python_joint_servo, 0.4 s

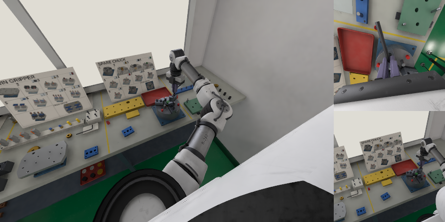R joints 68 86 -75 71 82 -102 66, 762 -344 1005, 0 0 -100, -90 -43 0, 7. Torso joints 688. Base. Head -26 49. Camera 241 -34 1477, 59 -29 -75, -44 -90 0
arm.servo_j([1.184, 1.510, -1.317, 1.239, 1.428, -1.787, 1.160])
arm.gripper.move(0.007)
torso.move(0.688)
base.move(0.000, 0.000, 0.000)
head.move(-0.450, 0.849)

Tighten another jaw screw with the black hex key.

arm.servo_j([1.189, 1.545, -1.345, 1.234, 1.473, -1.774, 0.346])
arm.gripper.move(0.000)
torso.move(0.679)
